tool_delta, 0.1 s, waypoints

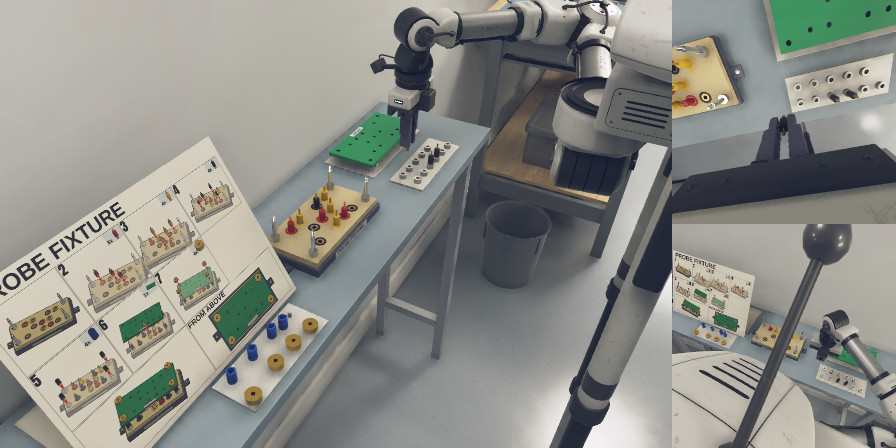R 139 588 1036, 0 100 1, 51 -1 86, 12. Base. Camera 710, -1 61 79, 100 1 0

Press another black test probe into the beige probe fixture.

R515443498501499501488 B500500500
